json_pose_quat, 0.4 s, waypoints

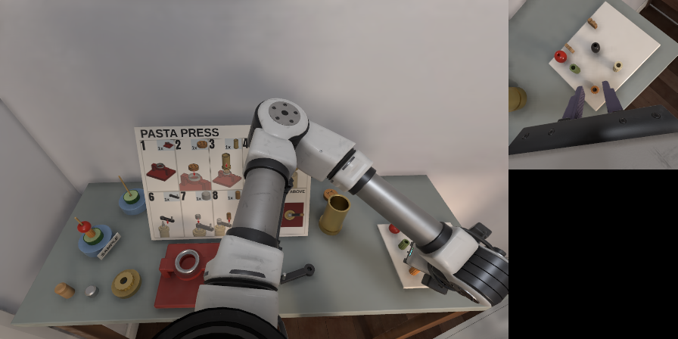R 325 -465 884, 30 -40 -86, -80 -60 0, 34. Base. Camera 245 -28 1437, 64 -24 -73, -35 -94 0
{"arm": {"position": [0.325, -0.465, 0.884], "rotation": [0.118, 0.864, -0.431, 0.233], "gripper": 0.034}, "base": [0.000, 0.000, 0.000]}

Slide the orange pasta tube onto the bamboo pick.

{"arm": {"position": [0.325, -0.465, 0.851]}}
